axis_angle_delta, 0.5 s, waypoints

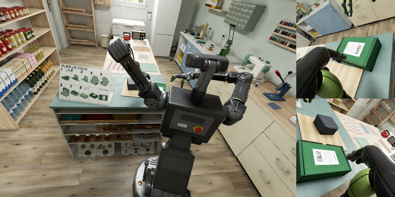R 479 65 1065, 11 18 -98, 50 84 21, 96, tips 15 -12 123, 21 101 126, 4 107 125, -13 107 122, -28 105 102. L 343 328 1081, 7 -5 -100, -84 54 -9, 96, tips 15 12 123, 24 -105 125, 7 -106 126, -10 -41 66, -21 -39 60. Base. Camera -583 192 1701, 77 7 -63, 19 -97 12

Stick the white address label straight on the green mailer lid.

done
